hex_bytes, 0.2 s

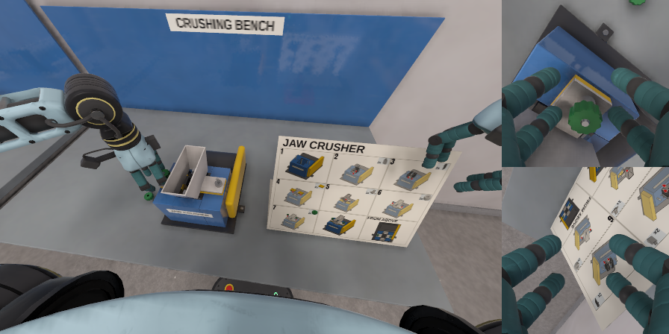R 355 236 174, 1 100 0, -42 0 91, 36, tips 19 -26 131, 19 26 131, -19 26 131, -19 -26 131. L -253 371 250, 0 100 1, -50 -1 86, 39, tips 19 28 131, 19 -27 131, -19 -28 131, -19 28 131. Camera 550, 0 79 61, 100 0 0

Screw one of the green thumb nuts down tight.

800800800800800800AB98008008008008008008008008008008008007FE7F6801800800800A60800800800800800800800800800800800800
